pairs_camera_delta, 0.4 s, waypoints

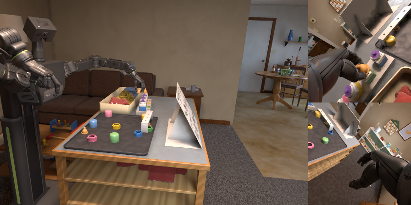R -383 -33 749, -4 96 27, 98 -1 19, 56, tips 13 5 105, 20 74 105, 5 74 105, -9 34 55, -18 33 50. L -112 -88 1601, -4 96 26, -95 -12 30, 20, tips 12 -23 104, 20 -56 105, 5 -55 104, -9 -35 47, -18 -35 43. Base. Camera 521, 4 -96 -27

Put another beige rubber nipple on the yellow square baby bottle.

R: position x=+0 y=+0 z=+0 grip=+1 thumb thumb_x=+0 thumb_y=+0 thumb_z=+0 index index_x=+0 index_y=+0 index_z=+0 ring ring_x=+0 ring_y=+0 ring_z=+0 little little_x=+0 little_y=+0 little_z=+0 | L: position x=+34 y=-30 z=+96 rotation rx=+0.4 ry=+0.0 rz=-0.2 grip=-15 thumb thumb_x=+1 thumb_y=-13 thumb_z=-4 index index_x=-1 index_y=+8 index_z=-2 middle middle_x=+1 middle_y=+6 middle_z=-2 ring ring_x=+0 ring_y=+0 ring_z=+0 little little_x=+0 little_y=+0 little_z=+0 | base forward=+0 left=+0 turn_left=+0.0
